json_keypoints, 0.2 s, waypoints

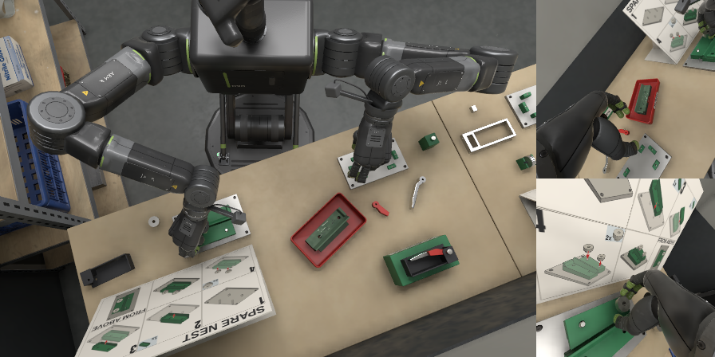R 509 -136 52, 0 0 -100, 87 -48 0, 36, tips 16 22 124, 24 72 125, 6 73 126, -10 41 66, -22 39 59. L 330 246 191, 0 0 -100, -100 8 0, 52, tips 15 -13 124, 23 -80 125, 6 -81 125, -10 -41 66, -21 -39 59. Base. Camera 574 45 1009, -23 0 -97, -1 100 0
{"right": {"points": [508.7, -135.4, 171.8, 484.0, -122.2, 51.8, 533.1, -149.4, 51.8], "thumb": [15.6, 21.5, 124.5], "index": [23.6, 72.3, 124.8], "middle": [6.3, 72.9, 125.8], "ring": [-10.0, 40.6, 65.6], "little": [-21.6, 39.3, 59.2]}, "left": {"points": [330.6, 246.2, 311.2, 294.4, 248.8, 191.3, 366.2, 243.4, 191.1], "thumb": [15.2, -13.3, 124.4], "index": [23.2, -80.1, 125.4], "middle": [6.3, -80.5, 125.1], "ring": [-10.3, -40.6, 66.4], "little": [-21.4, -38.8, 59.3]}, "base": [0.0, 0.0, 0.000]}

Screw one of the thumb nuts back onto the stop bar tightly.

{"right": {"points": [508.2, -134.9, 170.0, 481.9, -123.3, 50.1, 533.7, -147.0, 49.9], "thumb": [14.6, 20.8, 124.2], "index": [24.6, 73.6, 124.8], "middle": [6.3, 73.3, 125.4], "ring": [-10.1, 40.7, 65.2], "little": [-21.0, 39.2, 58.2]}, "left": {"points": [330.1, 246.6, 311.9, 294.3, 248.9, 191.9, 365.8, 244.1, 191.9], "thumb": [15.2, -12.7, 124.4], "index": [23.3, -80.4, 125.4], "middle": [6.3, -80.7, 125.6], "ring": [-10.3, -40.6, 66.5], "little": [-21.2, -38.8, 59.3]}, "base": [0.5, -0.7, -0.001]}
